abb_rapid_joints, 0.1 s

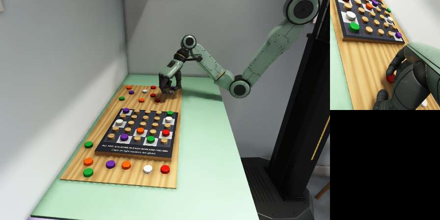R joints 20 20 111 32 -106 -40, 599 -67 53, 0 1 -100, 81 58 1, 21, tips 22 28 128, 23 84 130, 8 52 89, -13 48 80. Torso joints 539. Base. Camera 673 979 527, -4 -87 -48, -100 4 1
MoveAbsJ [20.0,20.1,111.2,31.5,-105.7,-39.7], vmax, fine, tool0;
g_MoveTo 21.3;
Set_thumb [22.0,27.9,128.4];
Set_index [22.5,84.2,130.0];
Set_middle [7.8,52.5,89.2];
Set_ring [-13.4,48.4,79.5];
Set_torso [538.9];
Set_base [0.0,0.0,0.0];

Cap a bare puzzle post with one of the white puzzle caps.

MoveAbsJ [25.2,21.1,107.8,33.3,-105.9,-45.3], vmax, fine, tool0;
Set_thumb [22.1,27.7,128.4];
Set_index [22.6,84.3,130.0];
Set_middle [7.8,52.5,89.1];
Set_ring [-13.4,48.7,79.3];
